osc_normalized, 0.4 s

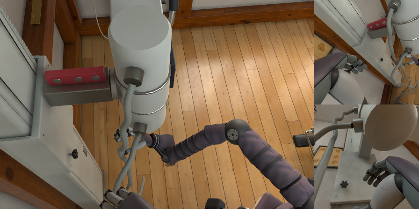R 752 24 939, 42 89 16, 29 -30 91, 60, tips 15 4 140, 21 80 140, 4 79 141, -12 80 136, -27 83 121. L 440 215 1462, 0 0 -100, -100 0 0, 114, tips 15 24 137, 21 -109 141, 4 -109 140, -13 -110 136, -28 -111 118. Camera 377 258 2114, 28 -36 -89, -78 -63 1

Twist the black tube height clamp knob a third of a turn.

[-0.021, -0.044, -0.055, 0.000, 0.000, 0.000, -0.06, 0.000, 0.000, 0.000, 0.000, 0.000, 0.000, 0.000, 0.000, 0.000, 0.000, 0.000, 0.000, 0.000, 0.000, 0.000, 0.000, -0.003, 0.000, 0.000, 0.000, 0.000, -1.00, 0.000, 0.000, 0.000, 0.000, 0.000, 0.000, 0.000, 0.000, 0.000, 0.000, 0.000, 0.000, 0.000, 0.000, 0.000]
